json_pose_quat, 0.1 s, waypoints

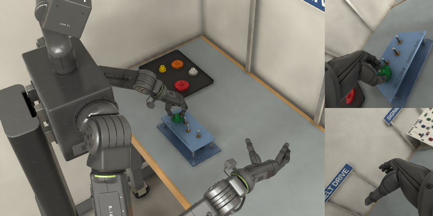R 442 -366 384, 63 78 1, 77 -63 -7, 81, tips 13 -10 103, 18 89 104, 3 89 105, -11 90 102, -24 88 86. L 422 120 85, 3 -3 -100, -94 35 -4, 21, tips 13 -22 104, 19 -56 106, 5 -55 105, -9 -36 47, -18 -35 42. Base. Camera -86 -937 1275, 28 66 -70, 88 -46 -8
{"right": {"position": [0.442, -0.366, 0.384], "rotation": [0.328, -0.644, -0.280, -0.632], "gripper": 0.081, "thumb": [0.013, -0.010, 0.103], "index": [0.018, 0.089, 0.104], "middle": [0.003, 0.089, 0.105], "ring": [-0.011, 0.090, 0.102], "little": [-0.024, 0.088, 0.086]}, "left": {"position": [0.422, 0.120, 0.085], "rotation": [0.004, -0.570, 0.822, -0.019], "gripper": 0.021, "thumb": [0.013, -0.022, 0.104], "index": [0.019, -0.056, 0.106], "middle": [0.005, -0.055, 0.105], "ring": [-0.009, -0.036, 0.047], "little": [-0.018, -0.035, 0.042]}, "base": [0.000, 0.000, 0.000]}

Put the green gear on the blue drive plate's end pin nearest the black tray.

{"right": {"position": [0.441, -0.365, 0.385]}, "left": {"position": [0.423, 0.125, 0.106], "rotation": [0.011, -0.570, 0.822, -0.018], "gripper": 0.022, "thumb": [0.014, -0.021, 0.104], "little": [-0.018, -0.034, 0.043]}, "base": [0.001, 0.000, 0.000]}
